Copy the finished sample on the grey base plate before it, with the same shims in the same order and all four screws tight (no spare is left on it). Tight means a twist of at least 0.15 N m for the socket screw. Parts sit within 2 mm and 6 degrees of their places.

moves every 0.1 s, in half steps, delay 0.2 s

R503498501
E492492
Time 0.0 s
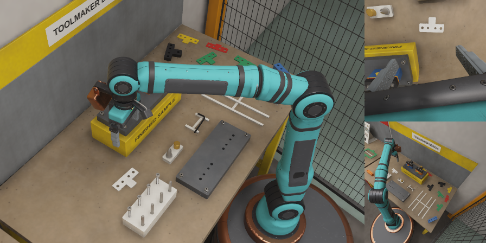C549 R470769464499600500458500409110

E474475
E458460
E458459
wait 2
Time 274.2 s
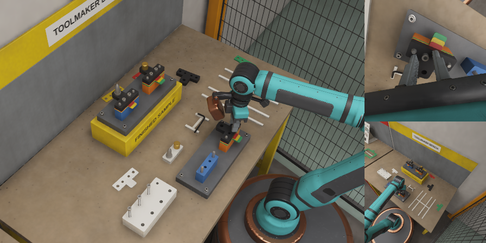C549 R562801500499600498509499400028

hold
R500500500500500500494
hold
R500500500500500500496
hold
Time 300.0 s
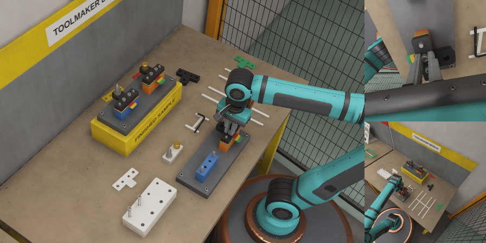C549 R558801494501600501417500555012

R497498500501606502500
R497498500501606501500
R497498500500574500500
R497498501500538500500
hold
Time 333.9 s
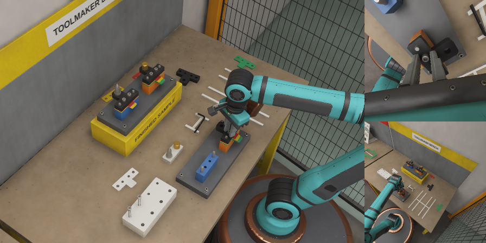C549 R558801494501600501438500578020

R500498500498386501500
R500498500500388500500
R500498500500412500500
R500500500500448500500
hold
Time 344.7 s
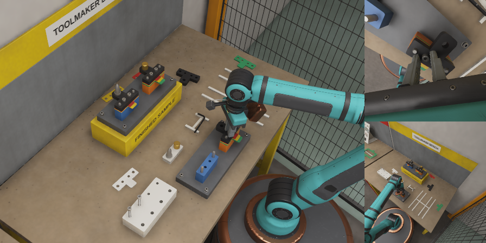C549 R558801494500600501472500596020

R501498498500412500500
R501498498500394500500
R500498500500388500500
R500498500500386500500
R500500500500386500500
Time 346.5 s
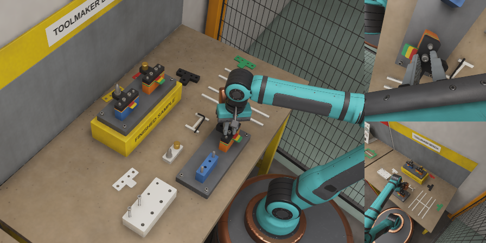C549 R558801494500600500401500489013

R500498500500518500500
R500498500500554500500
R500498500500588500500
R500498500502606500500
R500498500502612500500
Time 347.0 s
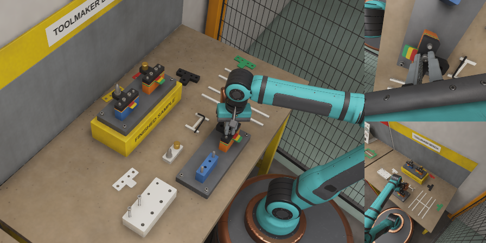C549 R558801494500600500400500501012

R500498500500612500500
R500498500500612500500
R500498500500612500500
R500498500500596500500
R500498500500560500500
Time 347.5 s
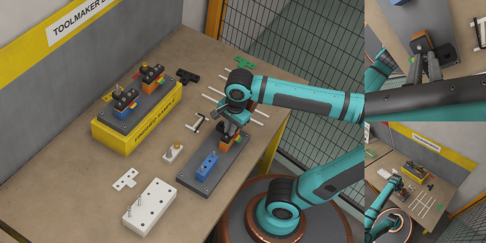C549 R558801494501600500434500575012

hold
hold
hold
hold
R501498498500500500515
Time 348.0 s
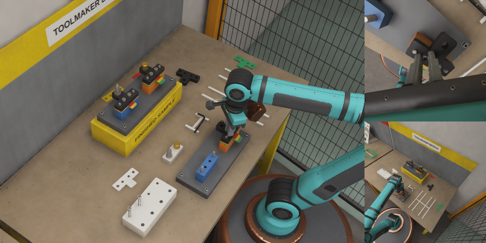C549 R558801494501600500472500596012

R501498498500500500508
hold
R500500500
hold
hold
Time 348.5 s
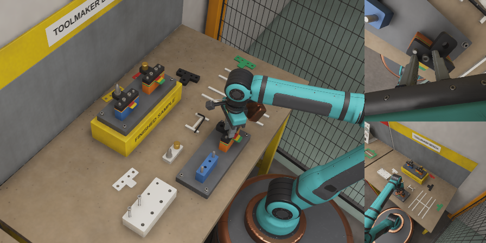C549 R558801493501600500472500596027

R500498500500482500500
R501498498500446500500
R501498498500412500500
R501500498500394500500
R500500500500388500500
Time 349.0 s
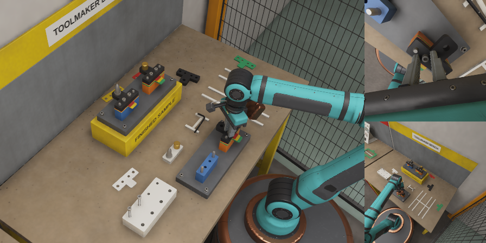C549 R557801493501600500455500589020

R500498500500386500500
R500498500500386500500
R500498500500386500500
R500498500501406502500
R500498500500442502500
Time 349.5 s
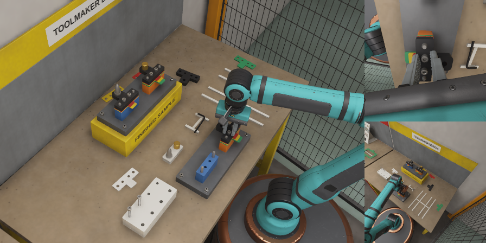C549 R557801493501600501403501523020

hold
R502498500500494500500
hold
hold
R500500500500500500480
hold
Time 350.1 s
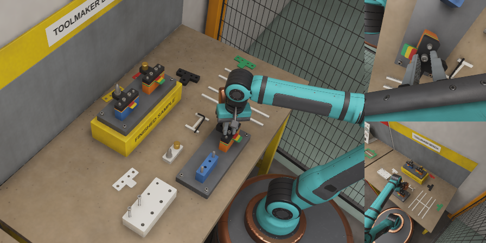C549 R557801494500600501401500489020

hold
hold
R498500500500518500500
R498500500500554500500
R500500498500588500500
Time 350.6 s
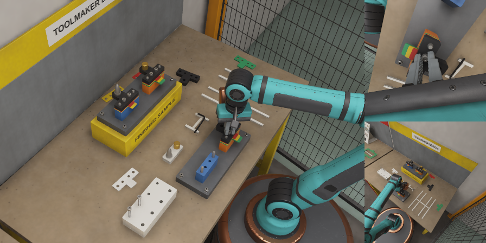C549 R558801494500600501401500489012

R500500500500608502500
R500500500500614502500
R500500500500614500500
R500500500500612500500
R502498499500612500500
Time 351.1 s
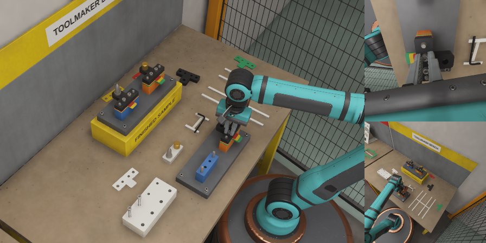C549 R558801494500600501412500548012

R501498498500596500500
R501498498500560500500
hold
hold
hold
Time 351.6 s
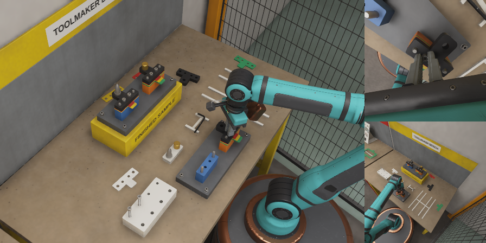C549 R558801494500600501470499595012

hold
R501498498500500500515
R501498498500500500508
hold
hold
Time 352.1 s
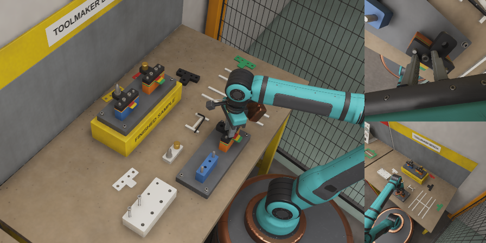C549 R558801494500600501472499596027

R500500500500482500500
R500498500500446500500
R500498500500412500500
R500498500500392500500
R501500498500388500500
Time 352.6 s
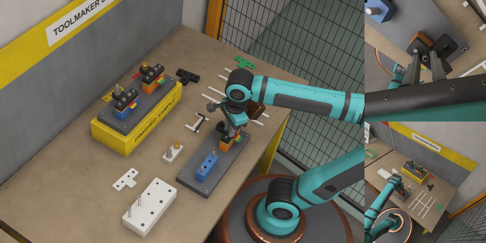C549 R558801494500600501455499589020

R501500499500386500500
R502498499500388500500
R500498500500388500500
R500498500500404500500
R500500500500440500500
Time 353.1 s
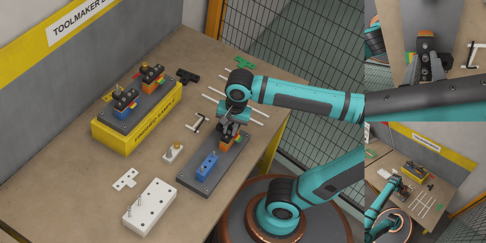C549 R558801493500600500403500523020

hold
hold
hold
hold
R502498500500500500480
hold
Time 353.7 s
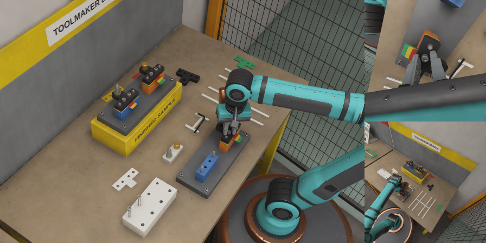C549 R558801493500600500401500489020

R500498500
hold
R500498500500518500500
R500498500500554500500
R500498500500588500500
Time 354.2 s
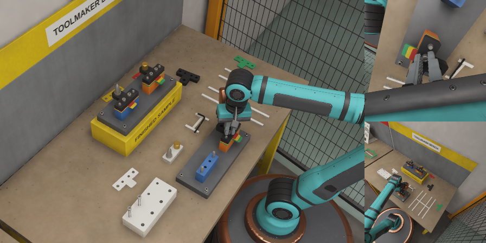C549 R558801494500600500401500489012

R498496500500606500500
R498496500502612500500
R498496501502614499500
R498496501500614500500
R498496501500612500500
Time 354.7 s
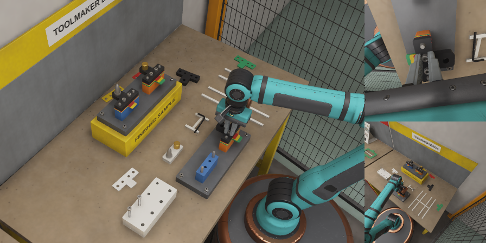C549 R558801494500600501417500556012

R498496499500594500500
R498496499500558500500
hold
hold
hold
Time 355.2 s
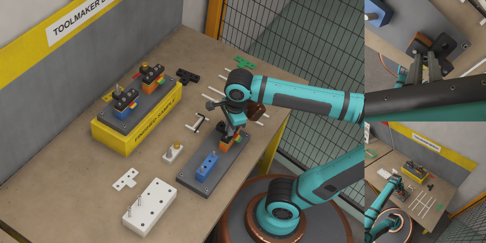C549 R558802494501600500471500596012

hold
R498496499500500500514
R498496499500500500508
R500498500
hold
R501500498500482500500
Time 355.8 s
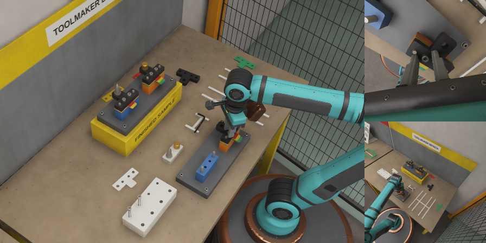C549 R557801494501600500472500596020

R501500498500446500500
R501500498499412502500
R500500500499392502500
R500498500500388500500
R500498500500388500500
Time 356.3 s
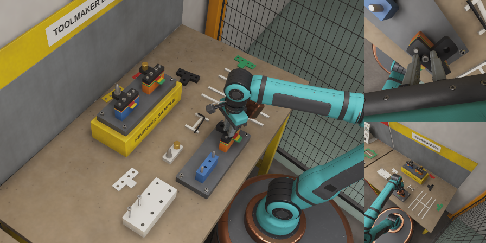C549 R557801493501600501448500585020

R500498500500388500500
R502500499500386500500
R502500499500404500500
R502500500500440500500
hold
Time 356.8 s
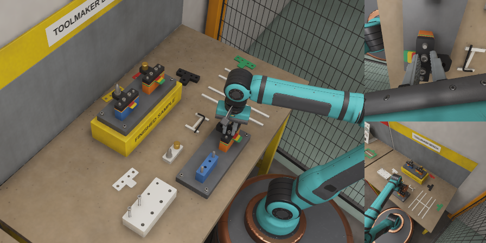C549 R557801494500600501401500515020

hold
R500498500
hold
R500498500500500500480
hold
hold
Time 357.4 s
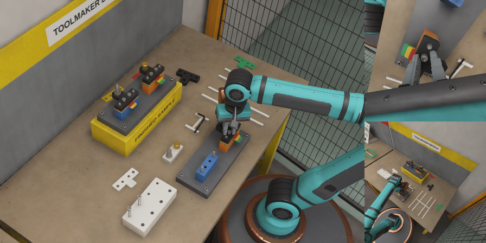C549 R557801494500600501401500489020

hold
R498498500500518502500
R498498500500554502500
R500498500500590502500
R500498500500608500500
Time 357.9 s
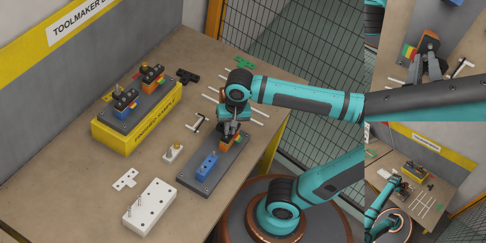C549 R558801494500600500400500494012

R500498498502614500500
R499498498502614499500
R499498498500612500500
R499498498500612500500
R498498499500596500500
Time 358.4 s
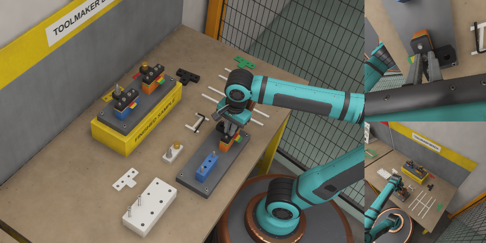C549 R558801494501600501428500569012

R498498499500560500500
hold
hold
hold
hold
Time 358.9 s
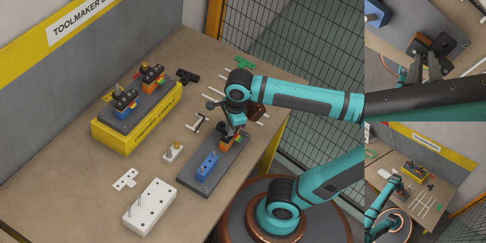C549 R558802494501600501472500596012

R500498500500500500500
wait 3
R500498500500500500514
R500498500500500500508
hold
hold
R501500498500488500500
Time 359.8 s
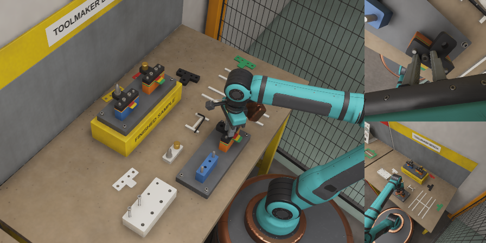C549 R558801494501600501472500596020

R501500498499454502500
R501498498499418502500
R501498498499396502500
R500498500500388500500
R500500500500388500500
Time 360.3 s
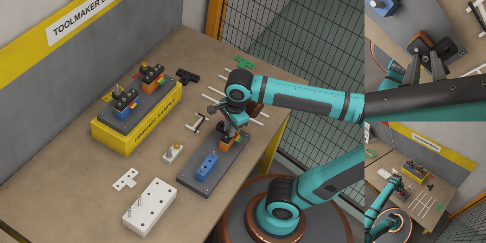C549 R558801494500600501443500582020

R500500500500388500500
R502498499500388500500
R502498499500398500500
R502498500500432500500
hold
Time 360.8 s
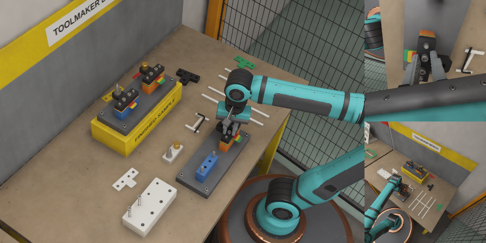C549 R558802494500600501401500510020

R500498500
hold
hold
R500498500500500500480
hold
hold
